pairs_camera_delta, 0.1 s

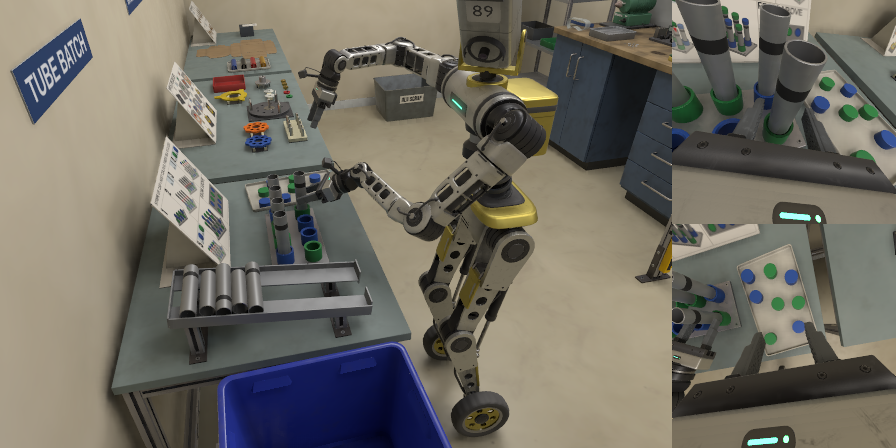R -79 -348 1604, -37 82 44, -20 -53 82, 56. L -101 -90 1492, -86 26 43, 23 -55 80, 54. Base. Camera 1665, -4 -83 -55

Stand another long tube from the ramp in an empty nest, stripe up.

R: position x=+0 y=+0 z=+0 | L: position x=+0 y=+0 z=+0 rotation rx=+0.1 ry=+0.0 rz=+0.0 grip=+1 | base forward=+0 left=+0 turn_left=+0.0
